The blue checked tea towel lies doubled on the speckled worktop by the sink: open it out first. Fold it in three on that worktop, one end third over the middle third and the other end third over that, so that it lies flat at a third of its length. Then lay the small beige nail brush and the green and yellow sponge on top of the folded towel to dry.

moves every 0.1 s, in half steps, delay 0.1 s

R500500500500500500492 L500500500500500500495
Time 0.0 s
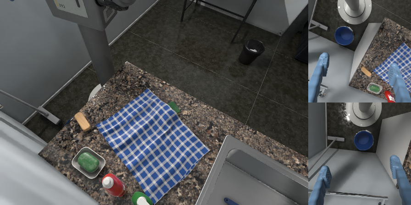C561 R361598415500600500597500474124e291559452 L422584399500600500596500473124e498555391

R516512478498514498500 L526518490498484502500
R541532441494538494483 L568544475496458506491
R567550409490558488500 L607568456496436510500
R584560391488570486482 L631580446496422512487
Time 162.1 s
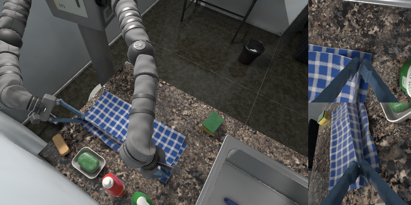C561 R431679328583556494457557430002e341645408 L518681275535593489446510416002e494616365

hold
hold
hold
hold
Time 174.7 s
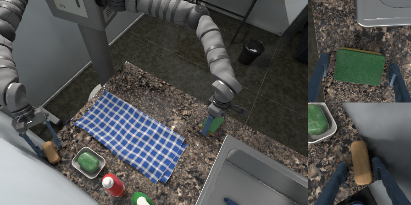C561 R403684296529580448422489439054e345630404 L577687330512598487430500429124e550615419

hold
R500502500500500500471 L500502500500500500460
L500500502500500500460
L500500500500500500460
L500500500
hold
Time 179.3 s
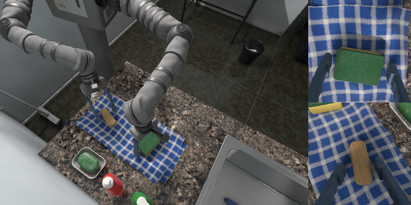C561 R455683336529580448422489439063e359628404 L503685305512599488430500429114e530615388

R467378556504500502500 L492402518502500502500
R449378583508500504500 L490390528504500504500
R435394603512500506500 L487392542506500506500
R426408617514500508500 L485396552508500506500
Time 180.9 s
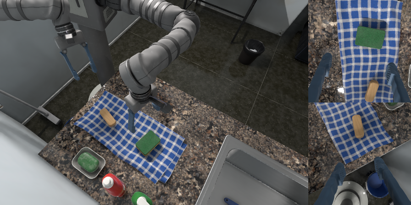C561 R435651368524587457422491438063e336603404 L498653319506600494430500429114e535606394

hold
hold
hold
hold
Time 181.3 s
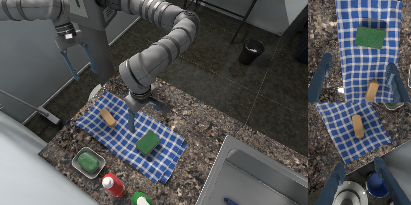C561 R435651368524587457422491438063e336603404 L498653319506600494430500429114e535606394

done
